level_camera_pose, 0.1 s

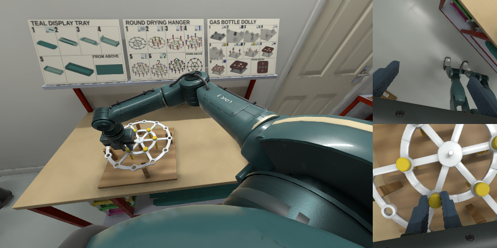R -265 452 346, -4 98 21, 99 1 12, 20. L -545 245 -26, 0 100 0, 79 0 61, 110. Base. Head -37 42. Camera 1407, 0 66 75, 100 0 0
R434613336496598521599501512020 L364561243500600500579500561110 B500500500 E500500

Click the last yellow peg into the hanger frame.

R434617336497598521599500512000 L364561244500600500579500561110
